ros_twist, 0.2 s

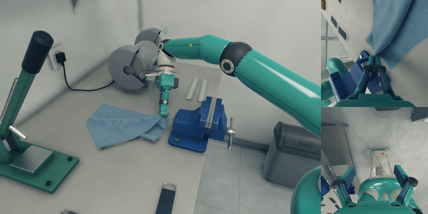R 501 77 1130, 0 0 -100, 0 -100 0, 96. L 211 691 962, -63 -15 -76, 64 45 -62, 2. Camera -375 518 1418, 78 24 -58, 31 -95 2

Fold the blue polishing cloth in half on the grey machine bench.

right_twist: {linear: {x: 0.000, y: 0.000, z: 0.000}, angular: {x: 0.00, y: 0.00, z: 0.00}}
right_gripper: {position: 0.096}
left_twist: {linear: {x: 0.032, y: -0.005, z: -0.060}, angular: {x: 0.26, y: 0.19, z: 0.17}}
left_gripper: {position: 0.000}
